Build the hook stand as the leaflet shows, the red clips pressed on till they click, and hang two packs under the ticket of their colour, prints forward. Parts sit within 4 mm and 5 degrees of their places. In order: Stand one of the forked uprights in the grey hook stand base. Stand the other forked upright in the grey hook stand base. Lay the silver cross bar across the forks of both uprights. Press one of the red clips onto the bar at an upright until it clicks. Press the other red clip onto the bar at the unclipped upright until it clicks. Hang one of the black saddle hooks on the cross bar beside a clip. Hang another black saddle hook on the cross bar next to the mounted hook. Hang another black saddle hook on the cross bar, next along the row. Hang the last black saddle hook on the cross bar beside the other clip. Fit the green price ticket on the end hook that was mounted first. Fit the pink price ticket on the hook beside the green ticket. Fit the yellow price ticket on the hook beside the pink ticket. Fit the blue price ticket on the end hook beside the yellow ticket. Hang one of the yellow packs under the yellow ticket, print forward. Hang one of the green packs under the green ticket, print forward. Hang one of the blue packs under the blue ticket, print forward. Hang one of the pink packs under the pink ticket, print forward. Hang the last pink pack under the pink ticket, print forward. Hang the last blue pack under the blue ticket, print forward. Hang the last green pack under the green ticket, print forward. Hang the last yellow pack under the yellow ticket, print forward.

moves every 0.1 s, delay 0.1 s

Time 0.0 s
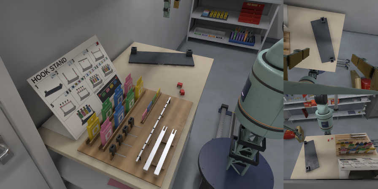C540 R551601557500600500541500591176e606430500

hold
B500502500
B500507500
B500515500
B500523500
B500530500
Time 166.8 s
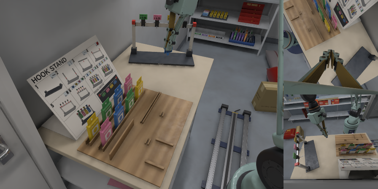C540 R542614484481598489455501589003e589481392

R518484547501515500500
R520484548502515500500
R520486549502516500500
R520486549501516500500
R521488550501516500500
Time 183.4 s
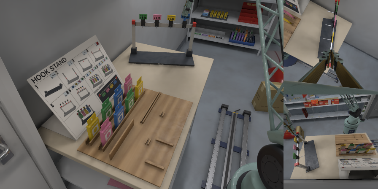C540 R571598551479598503509499600003e599508431

R500503500500496500500
R501504500
R501504500499501500500
R501504500499504500500
R500503499
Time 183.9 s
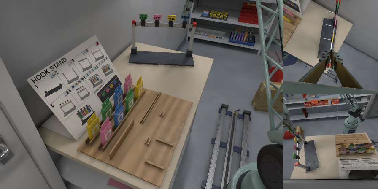C540 R571598551478598502508500600003e600508432

R500504499500500499500
R499504499500497499500
R499503500500496500500
R499503500500499500500
R499504501500503500500
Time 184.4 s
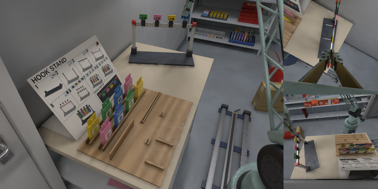C540 R571598550479598502505499600003e600508431

R498504501500504500500
R498504501500501500500
R499503501500497500500
R499503501500496500500
R499504502499499500500
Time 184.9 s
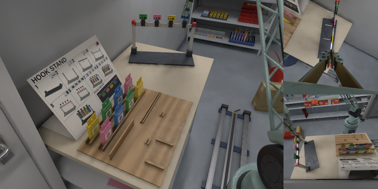C540 R570598551479598502505499600003e599508432

R499504502499503500500
R500504501500504500500
hold
R501503500500498500500
R501503501500496500500
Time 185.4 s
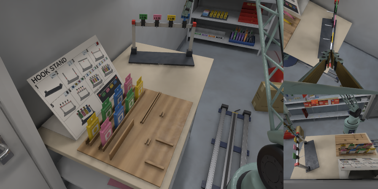C540 R570598551479598503509499600003e599508432

R501504501
R501504499500501500500
R502504499500504500500
R501503499
R501503499500499500500
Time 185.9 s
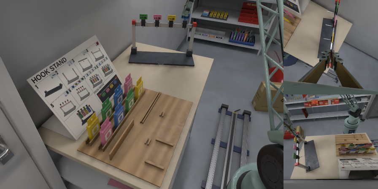C540 R571598551478598503509499600003e600507431

R500504499499496499500
R500504500
R499504501500501500500
R499503500500503500500
R499503499500503500500
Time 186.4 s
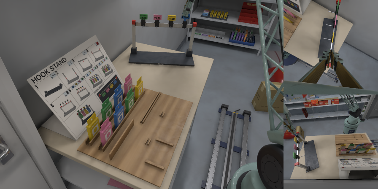C540 R571598550478598502507499600003e600508431

R499504499500500499500
R499504500500497499500
R498503501500497500500
R498503502499500500500
R498504501499503500500
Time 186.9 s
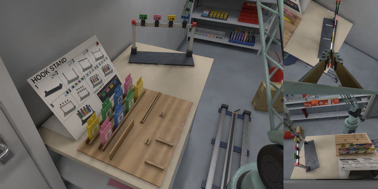C540 R570598550479598502506499600003e599508431

R498504501500503500500
hold
R498504501500498500500
R498503501500496500500
R499504502500498501500
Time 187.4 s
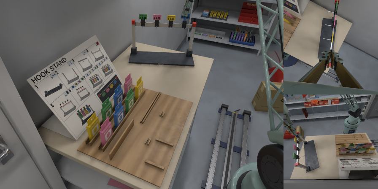C540 R570598551479598502507499600003e599508432

R499504502500502501500
R500504501500504500500
R500503501500502500500
R500503501500499500500
R500504501500496500500
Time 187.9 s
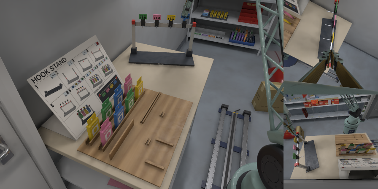C540 R570598551479598503508499600003e599508432

R501504500
R501504501499501500500
R501503501499504500500
R501503500500503500500
hold
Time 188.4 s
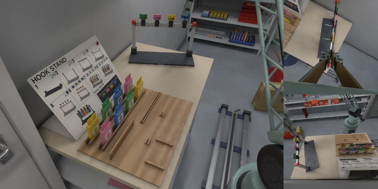C540 R571598551479598502509500600003e600508432

hold
hold
hold
R500500500
R500501500500499500500
R500501501500498500500
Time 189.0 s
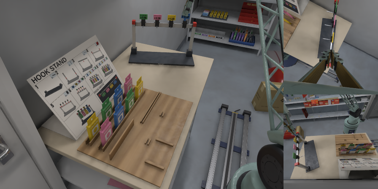C540 R571598551479598503508499600003e600508431

R500500501499498498500
R499499500499499496500
R499499500499499495500
R499498500500499495500
R499500500
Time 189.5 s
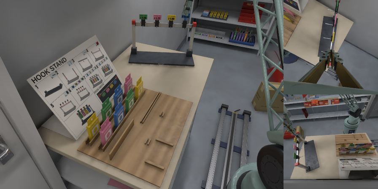C540 R570598551485599501506500600003e597510433

hold
hold
hold
R501502500
R500505499
R500506499500501500500
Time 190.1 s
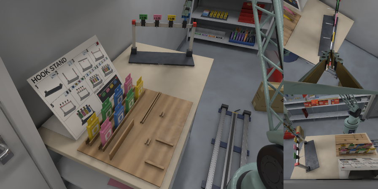C540 R571599551485599501506500600003e597510433

R500506499
R500506499
R500506500
R500505500
R500505500
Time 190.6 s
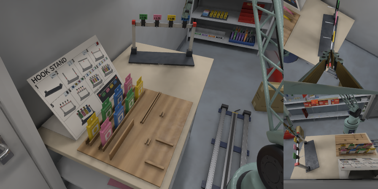C540 R571601551485599501507500600003e597509433

R500504499
hold
R500500500
hold
hold
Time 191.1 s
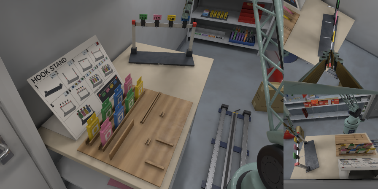C540 R571601551485599501507500600003e597509433

hold
hold
hold
R500501500500500500514
R500501500500500500508
